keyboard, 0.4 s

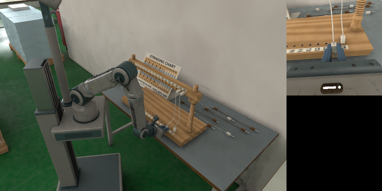R 142 892 978, 70 41 58, 64 0 -77, 13. Base. Camera 977, 0 55 83, 100 0 0

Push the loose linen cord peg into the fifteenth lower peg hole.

> d11 r18 w10 i2 l2 x13
